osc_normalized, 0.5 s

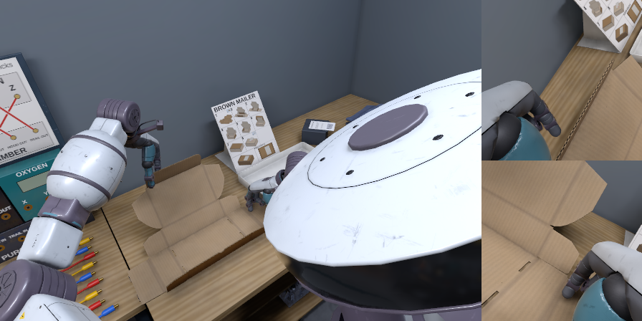R 665 -244 22, -4 19 -98, 99 17 0, 48, tips 22 10 152, 22 103 154, 9 54 91. L 838 32 229, -23 13 -97, -83 48 26, 49, tips 21 -11 153, 21 -106 155, 9 -54 93. Base. Camera 16 202 808, 70 -42 -57, -56 -82 -9

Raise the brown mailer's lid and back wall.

[0.000, 0.000, 0.000, 0.000, 0.000, 0.000, 0.22, 0.000, 0.000, 0.000, 0.000, 0.000, 0.000, 0.000, 0.000, 0.000, -0.247, -0.626, 0.078, -0.006, -0.008, -0.034, 0.18, 0.000, 0.000, 0.000, 0.000, 0.000, 0.000, 0.000, 0.000, 0.000, 0.000, 0.000, 0.000]
